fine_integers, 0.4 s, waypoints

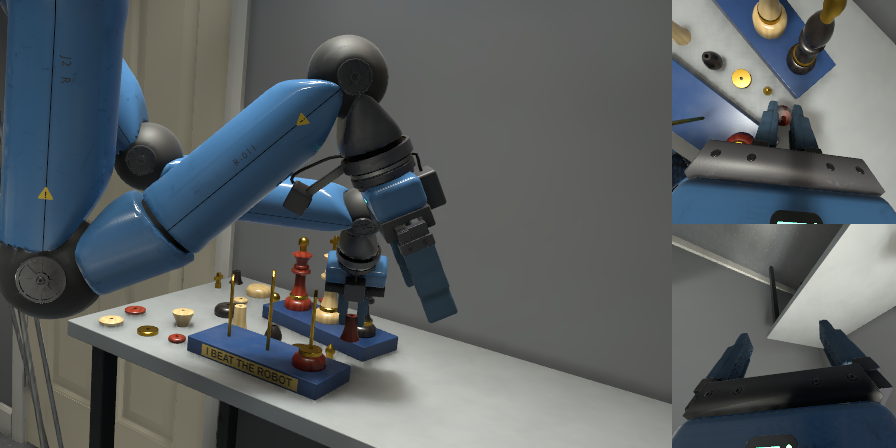R 376 -358 281, 41 -20 -89, 49 87 3, 94. L 589 26 97, 30 37 -88, 78 -62 1, 20. Base. Camera -95 -835 467, 58 79 -19, 81 -57 10
37559,-35820,28088,6861,25820,-1232,9400,58935,2582,9663,-25760,-12510,-6465,2004,0,0,0

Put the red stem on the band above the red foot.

37533,-35821,28100,6860,25816,-1235,9400,55212,1833,18291,-27234,-9971,-6760,0,3,-14,-6
